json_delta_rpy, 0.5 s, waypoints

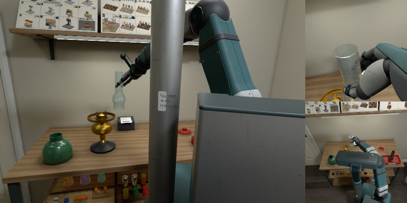R 510 505 374, 0 76 -65, 100 0 0, 37, tips 15 21 124, 21 73 125, 4 73 125. Camera -349 129 504, 95 21 -23, 22 -97 2

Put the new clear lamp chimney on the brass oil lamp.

{"arm": {"position": {"x": -18.0, "y": 92.6, "z": -3.1}, "rotation": {"roll": 0.3, "pitch": 0.0, "yaw": 6.3}, "grip": 0.23, "thumb": {"thumb_x": 1.0, "thumb_y": 12.9, "thumb_z": -2.3}, "index": {"index_x": -0.4, "index_y": -7.9, "index_z": -1.6}, "middle": {"middle_x": 0.1, "middle_y": -4.8, "middle_z": -1.1}}}
